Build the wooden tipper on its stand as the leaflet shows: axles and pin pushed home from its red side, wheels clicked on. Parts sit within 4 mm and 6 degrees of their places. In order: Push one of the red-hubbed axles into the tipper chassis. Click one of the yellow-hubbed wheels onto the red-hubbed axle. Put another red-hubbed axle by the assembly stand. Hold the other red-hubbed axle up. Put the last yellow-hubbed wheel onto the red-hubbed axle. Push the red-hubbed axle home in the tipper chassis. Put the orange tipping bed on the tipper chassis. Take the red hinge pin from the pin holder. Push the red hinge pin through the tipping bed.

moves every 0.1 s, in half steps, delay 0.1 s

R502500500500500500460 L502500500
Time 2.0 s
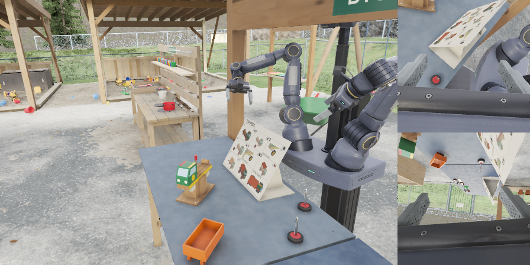C519 R548583608497560420597520512110e624527652 L608570502457565563559468574110e693529516

R503502494500498500460
R505506485500496498460
R508516467501490496460
R512528449502486492460
R515538432502482490463
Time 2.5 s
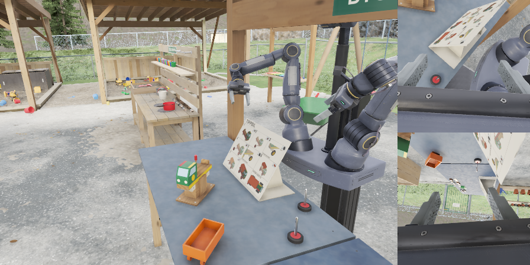C519 R549586601504561421597517518059e621527653 L608570502457565563559468574110e693529516

R518544414502476488500
R520548406502474488500
R521550402502476488500
R523550403502480490500
R523548403503484494500
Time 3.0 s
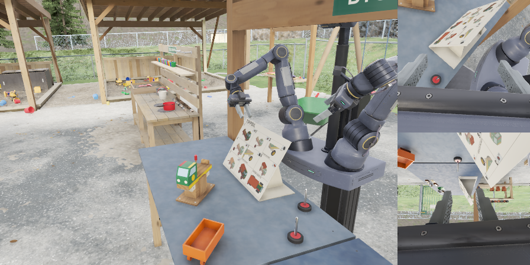C519 R554599577527561425592506538036e602529651 L608570502457565563559468574110e693529516

R523548403505488497500
R523546403504494499500
R521544402506498501500 L502498502
R523544403506500503500
R523544403506500503500
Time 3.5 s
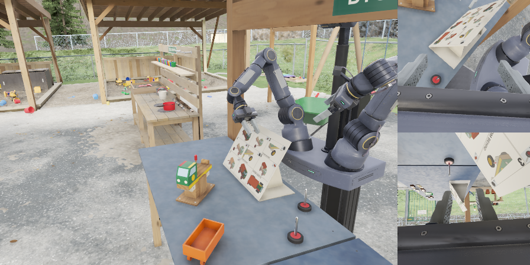C519 R559611552532564430590503544036e585533642 L608570502457565563559468574110e693529516

R523544403506500503500
R521544402506502503500
R521546402506502503500
R521546402505500505500
R521546402506500503500
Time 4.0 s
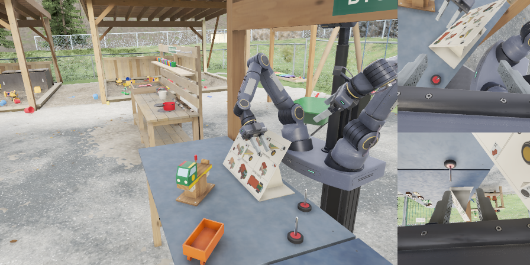C519 R565624526532569434589502545036e572539623 L608570502457565562559468574110e693529516

R520544404506500503500
R521544402506502503500
R520544404506502503500
R520544404506500503500
R520544404506500503500
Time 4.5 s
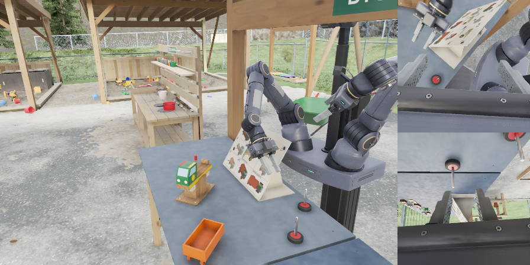C519 R570636500531573439589501546036e569548597 L608570502457565563559468574110e693529516

R518544404506500503500
R520544404506500503500
R520544404506500503500
R518540414504500503500
R517536424504500503500
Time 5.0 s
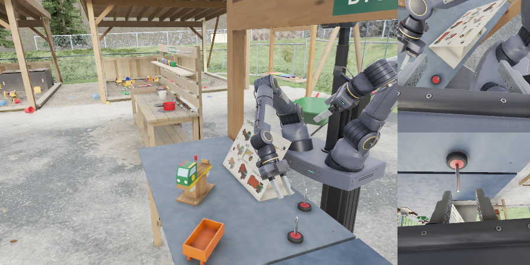C519 R575648475530577443589500546036e576561573 L608570502457565563559468574110e693529516

R511524445
R509516465
R503506482500502502500
hold
hold
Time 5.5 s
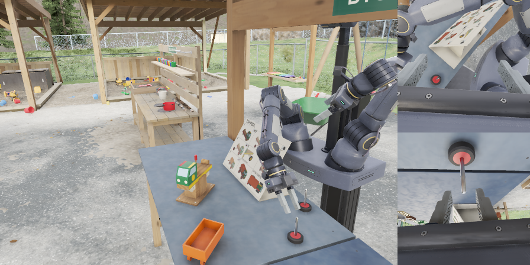C519 R577652466529578444589500546036e580568565 L608570502457565563559468574110e693529516

R499498504500500500500
hold
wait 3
R501498504 L501498506
L503496507
R499496504
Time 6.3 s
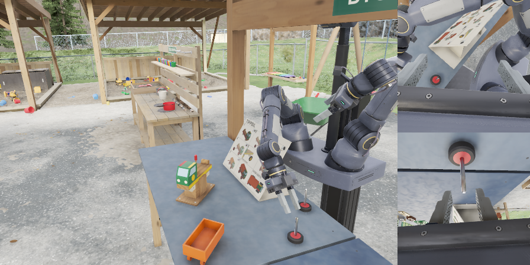C519 R577652466529578444589500546036e579568565 L608570502457565563559468574110e694530516

L502498502
hold
R502502500
R507514493
R511528484
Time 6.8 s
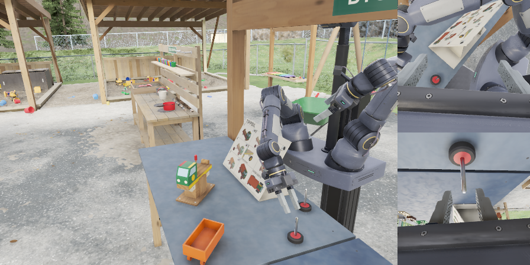C519 R577653466529578444589500546036e580569564 L608570502457565563559468574110e694530516

R515538476
R515538474
R512532478
R509520485
R505508495
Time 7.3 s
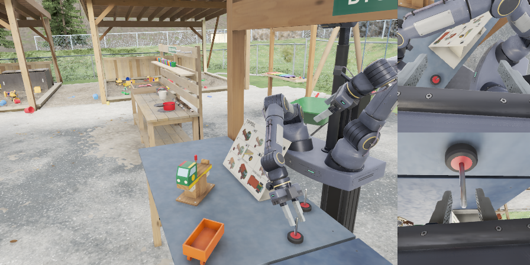C519 R580661460529578444589500546036e582578558 L608570502457565563559468574110e694530516

hold
hold
R500498502498500500464
hold
R502498502500500500500
hold
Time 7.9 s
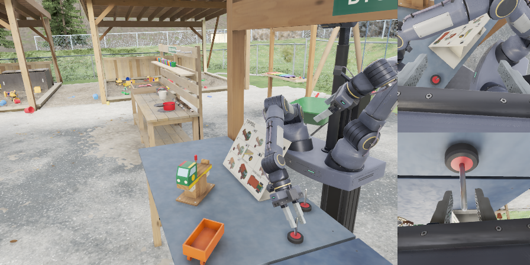C519 R580662459529577444589500546019e581578558 L608570502457565563559468574110e694530516

hold
hold
hold
R499494504
R499486504
R497474506500498502500 L499500506
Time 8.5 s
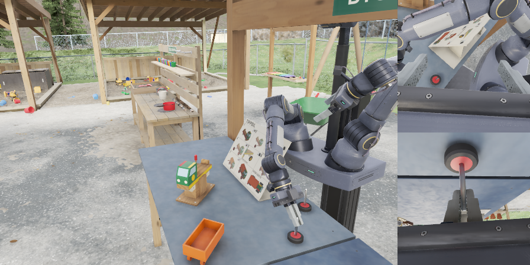C519 R580661459529578444589500546008e582577558 L608570502457565563559468574110e694530516

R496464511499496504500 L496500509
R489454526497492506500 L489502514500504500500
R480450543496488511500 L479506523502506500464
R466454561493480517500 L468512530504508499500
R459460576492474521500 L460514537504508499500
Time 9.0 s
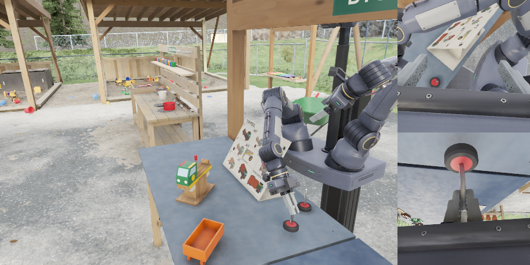C519 R576651467527578444584509554008e579567566 L604572506459564565561466571110e690529515

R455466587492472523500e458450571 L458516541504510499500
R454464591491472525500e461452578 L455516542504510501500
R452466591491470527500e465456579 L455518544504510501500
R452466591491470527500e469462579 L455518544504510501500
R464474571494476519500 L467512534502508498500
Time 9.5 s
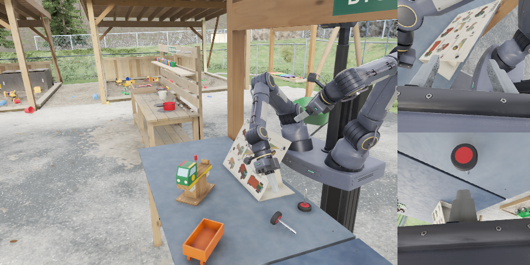C519 R564642490523580444563531571000e570554586 L592576516466561571567463564074e680528512

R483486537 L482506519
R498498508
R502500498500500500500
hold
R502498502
